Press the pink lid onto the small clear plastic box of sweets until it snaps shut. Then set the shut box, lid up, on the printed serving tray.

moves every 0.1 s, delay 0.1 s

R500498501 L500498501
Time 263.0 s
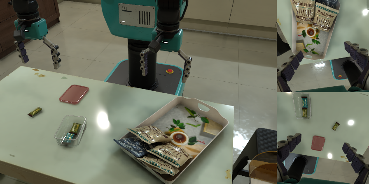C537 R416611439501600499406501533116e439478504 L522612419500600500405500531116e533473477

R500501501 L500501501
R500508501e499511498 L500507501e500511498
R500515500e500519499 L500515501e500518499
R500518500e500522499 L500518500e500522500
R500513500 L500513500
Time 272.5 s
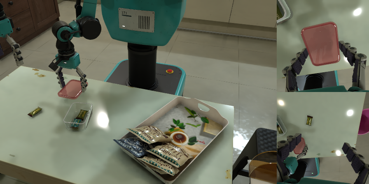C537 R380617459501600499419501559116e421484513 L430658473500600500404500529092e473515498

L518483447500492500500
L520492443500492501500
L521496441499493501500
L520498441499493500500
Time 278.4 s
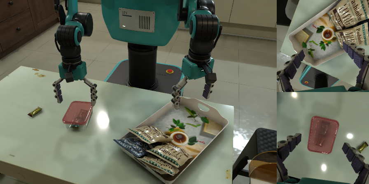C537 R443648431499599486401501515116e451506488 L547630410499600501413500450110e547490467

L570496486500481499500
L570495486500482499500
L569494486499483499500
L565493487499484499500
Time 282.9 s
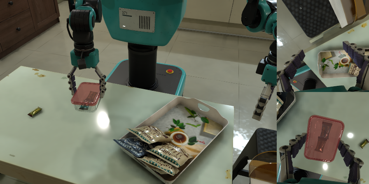C537 R457635430498599486401501517091e461495493 L596627399500600500442500418110e573496468

R566497498500503500500
R567498499500503499500
R566498500500503499500
R565497502500503499500
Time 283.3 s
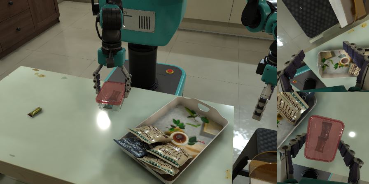C537 R480634429497599486402500521091e474495494 L596627399500600500442500418110e573496468

R564498502500504499500
R564499502
R565499501500503499500
R566499501499503499500
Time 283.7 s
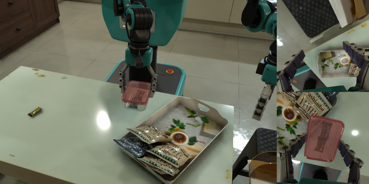C537 R502634429497599486403501525091e486496495 L596627399500600500442500418110e573496468

R567500500499503499500
R566504499499503499500
R560515500
R552527500500502500500
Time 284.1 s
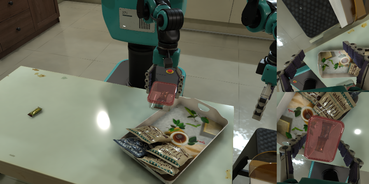C537 R525634429497599486404501529091e498501498 L596627399500600500442500418110e572496468

R537539500
R524546500
R511543500
R504535501
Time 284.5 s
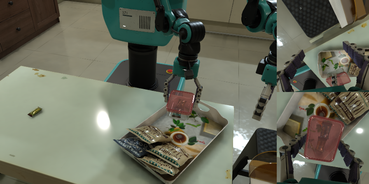C537 R540646429496599486405500530091e507514497 L596627399500600500442500418110e572496468

R501523501
R500514501
R500507501
R499503501
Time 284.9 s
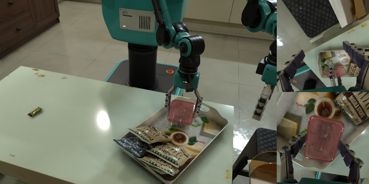C537 R541657429496599486405501530091e508524496 L596627399500600500442500418110e572496468

hold
hold
R500498501500500500500
hold
hold
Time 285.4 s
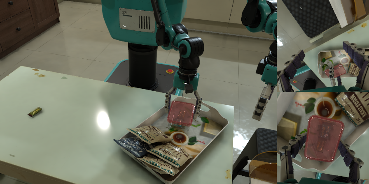C537 R541658429497599486405501530091e508525495 L596627399500600500442500418110e572496468

hold
R500498500500500500518
R499499500
hold
R499499501
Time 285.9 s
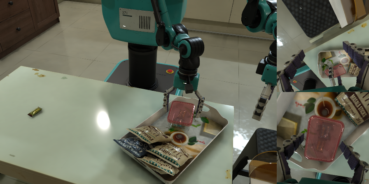C537 R541658429497599486405501530110e508525496 L596627399500600500442500418110e572496468

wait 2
R500497501
R500492500
R500485501
R500474501
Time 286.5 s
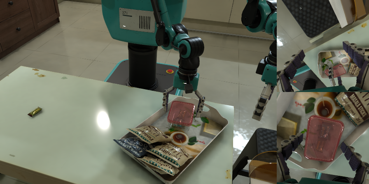C537 R541657429497599486405501530109e508524496 L596627399500600500442500418110e572496468

R500462501
R500452501
R499446501
R499448501
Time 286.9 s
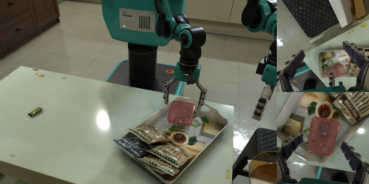C537 R541647429497599486405501530109e507515497 L596627399500600500442500418110e572496468

R499456500
R500470500
hold
hold
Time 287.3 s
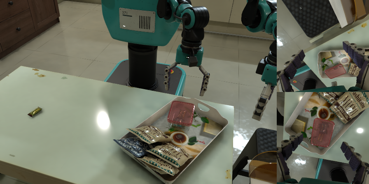C537 R541632429497599486405501530109e505503501 L596627399500600500442500418110e572496468

hold
hold
hold
hold
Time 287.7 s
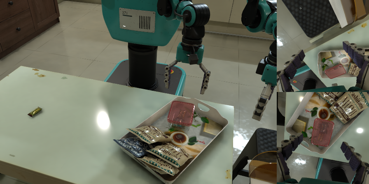C537 R541631429497599486405501530109e505502501 L596627399500600500442500418110e572496468

hold
hold
hold
hold
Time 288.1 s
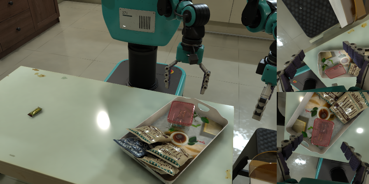C537 R541631429497599486405501530109e505502501 L596627399500600500442500418110e572496468

done
